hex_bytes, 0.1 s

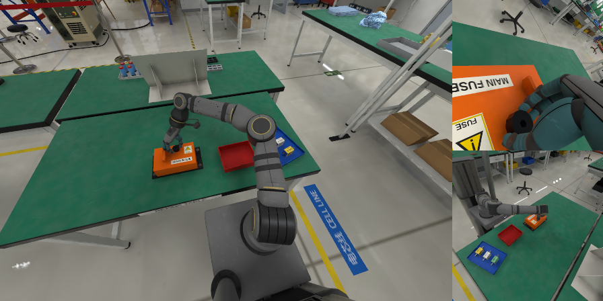R -227 548 405, 0 100 1, -73 1 -69, 30, tips 16 17 105, 19 60 105, 3 60 105. Base. Head -14 54. Camera 623, 0 81 58, 100 0 0

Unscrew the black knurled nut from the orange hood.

7FF8057FB8107FDAB17C8800800800800800800800800800800800800800800
